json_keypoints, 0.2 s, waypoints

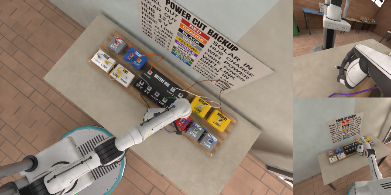R 615 -23 29, -22 -26 -94, -85 52 6, 0, tips 24 52 154, 26 78 157, 10 63 92, -15 60 82, -31 59 74. Base. Camera 592 -3 1277, 7 13 -99, 86 -51 0
{"arm": {"points": [641.4, 7.7, 141.8, 623.4, -28.4, 28.3, 606.4, -18.1, 29.5], "thumb": [24.4, 52.3, 154.4], "index": [26.0, 78.3, 156.7], "middle": [9.6, 63.0, 91.5], "ring": [-14.7, 60.2, 81.5], "little": [-30.9, 58.7, 74.0]}, "base": [0.0, 0.0, 0.000]}

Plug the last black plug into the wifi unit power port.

{"arm": {"points": [640.3, 7.0, 155.2, 622.4, -27.0, 41.1, 605.6, -16.2, 42.2], "thumb": [24.5, 55.8, 153.0], "index": [26.1, 75.1, 155.1], "middle": [9.5, 63.0, 92.2], "ring": [-15.0, 60.5, 81.3], "little": [-29.8, 58.8, 74.5]}, "base": [-0.2, -0.1, 0.000]}
